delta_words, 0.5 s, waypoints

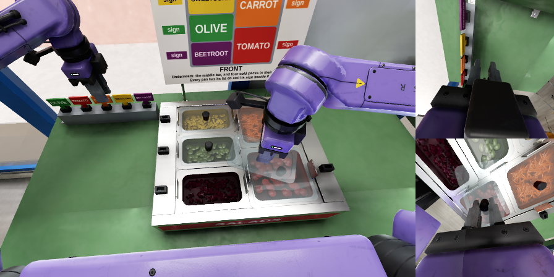R 130 390 206, 1 100 1, 27 -1 96, 21. L -291 387 388, 0 100 1, 7 1 -100, 21. Base. Head -4 58. Camera 1359, 0 85 53, 100 0 0

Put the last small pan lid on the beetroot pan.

R left 110 down 7 near 52 ccw 19 tipleft 1 close 21 L right 0 B500500500 E500500
